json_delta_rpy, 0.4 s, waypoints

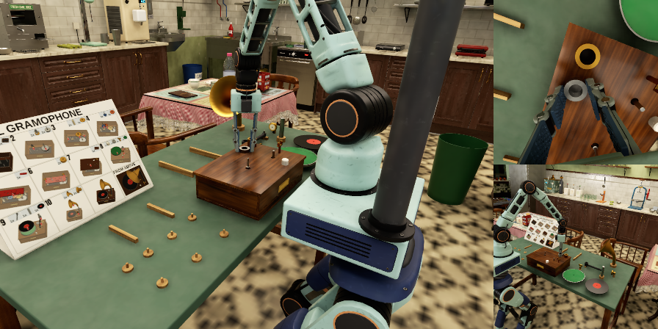R 425 -228 116, 0 0 -100, -82 -57 0, 36. Base. Camera -114 664 530, 46 -78 -42, -85 -52 3

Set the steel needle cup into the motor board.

{"arm": {"position": {"x": 0.1, "y": -0.1, "z": 0.0}, "grip": 0.34}, "base": {"forward": 0.0, "left": -0.2, "turn_left": 0.0}}
